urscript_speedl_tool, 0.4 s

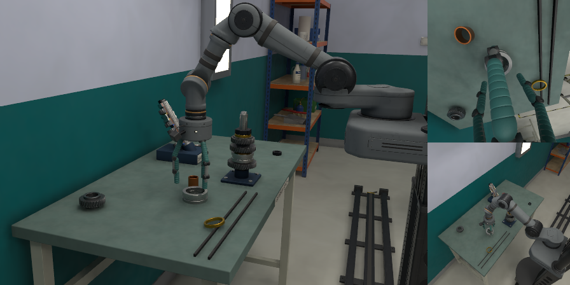R -49 452 1267, 0 100 0, 100 0 6, 97. Base. Camera 516, 1 25 97, 100 -2 0

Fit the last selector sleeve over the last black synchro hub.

speedl(in_tool([-0.002, -0.002, 0.030, 0.00, 0.00, 0.00]), a=5)
rq_move(61)
set_base([0.000, 0.000, 0.000])
